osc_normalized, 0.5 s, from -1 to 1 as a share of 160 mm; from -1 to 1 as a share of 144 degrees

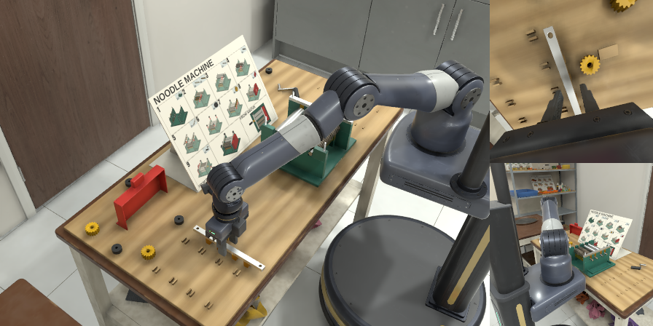R 413 562 798, 0 0 -100, -11 -99 0, 35. Base. Camera 16 1198 1791, 35 -63 -69, -87 -49 1

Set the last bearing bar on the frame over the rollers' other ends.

[-0.001, -0.002, -0.015, 0.000, 0.000, 0.000, 0.99, 0.000, 0.000, 0.000]
